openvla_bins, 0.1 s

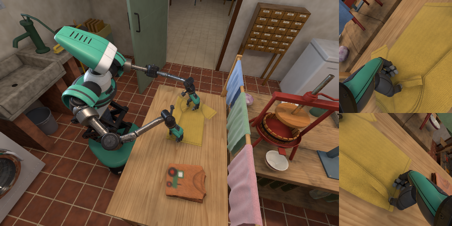R 32 154 1061, -27 58 77, 94 35 7, 31, tips 15 24 124, 21 70 126, 4 70 125, -12 70 121, -27 71 109. L 167 -46 1236, -24 53 81, -83 -55 12, 31, tips 15 -24 124, 21 -70 125, 4 -70 125, -13 -70 122, -28 -72 109. Base. Camera 1732, 5 -64 -76

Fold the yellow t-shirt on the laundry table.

131 129 127 128 129 127 82 128 128 128 128 128 128 128 128 128 128 128 128 128 128 128 131 130 127 128 128 128 82 128 128 128 128 128 128 128 128 128 128 128 128 128 128 128 128 128 128
